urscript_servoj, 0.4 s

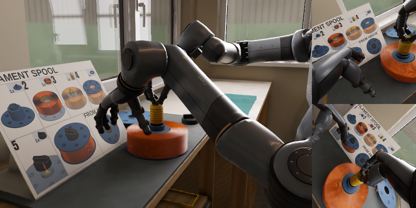R joints 73 39 -65 116 45 -82 69, 547 67 167, 7 0 -100, 94 34 6, 4, tips 17 36 123, 24 54 124, 6 59 124, -13 52 120. L joints 16 54 -5 122 62 -77 33, 556 242 133, -5 -31 -95, -98 17 0, 96, tips 17 13 122, 29 -104 124, 6 -107 125, -18 -107 121. Torso joints 572. Camera 212 872 361, 38 -90 -23, -92 -39 -1
servoj([1.2665, 0.6849, -1.1374, 2.0270, 0.7768, -1.4307, 1.2125]) # right
rq_move(244) # right
set_thumb([0.017, 0.036, 0.123]) # right
set_index([0.024, 0.054, 0.124]) # right
set_middle([0.006, 0.059, 0.124]) # right
set_ring([-0.013, 0.052, 0.120]) # right
servoj([0.2831, 0.9401, -0.0836, 2.1323, 1.0849, -1.3502, 0.5752]) # left
rq_move(0) # left
set_thumb([0.017, 0.013, 0.122]) # left
set_index([0.029, -0.104, 0.124]) # left
set_middle([0.006, -0.107, 0.125]) # left
set_ring([-0.018, -0.107, 0.121]) # left
set_torso([0.572])

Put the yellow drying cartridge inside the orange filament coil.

servoj([1.2581, 0.6838, -1.1454, 2.0284, 0.7646, -1.4264, 1.2169]) # right
rq_move(255) # right
set_thumb([0.018, 0.046, 0.120]) # right
set_index([0.024, 0.049, 0.123]) # right
set_middle([0.006, 0.054, 0.122]) # right
rq_move(1) # left
set_index([0.029, -0.106, 0.123]) # left
